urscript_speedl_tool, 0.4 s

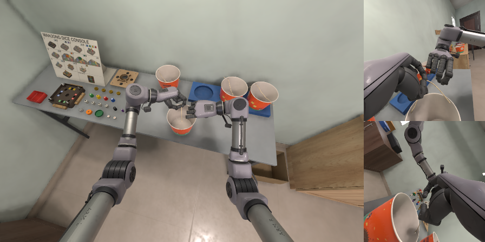R 41 585 344, -57 75 33, -82 -48 -31, 5, tips 16 32 108, 22 61 110, 5 44 74, -11 40 66, -27 38 59. L 4 548 369, 60 79 -15, -75 48 -46, 0, tips 14 -42 109, 21 -49 110, 5 -45 62, -12 -43 56, -28 -40 51. Base. Head 0 62. Camera 1596, 0 88 47, 100 0 0

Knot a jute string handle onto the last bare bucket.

speedl(in_tool([-0.011, 0.096, 0.018, -0.29, -0.52, 0.20]), a=5) # right
rq_move(242) # right
set_thumb([0.000, 0.000, 0.000]) # right
set_index([0.000, 0.000, 0.000]) # right
set_middle([0.000, 0.000, 0.000]) # right
set_ring([0.000, 0.000, 0.000]) # right
set_little([0.000, 0.000, 0.000]) # right
speedl(in_tool([0.000, 0.000, 0.000, 0.00, 0.00, 0.00]), a=5) # left
rq_move(255) # left
set_thumb([0.000, 0.000, 0.000]) # left
set_index([0.000, 0.000, 0.000]) # left
set_middle([0.000, 0.000, 0.000]) # left
set_ring([0.000, 0.000, 0.000]) # left
set_little([0.000, 0.000, 0.000]) # left
set_base([0.000, 0.000, 0.000])
set_head([0.00, 0.00])
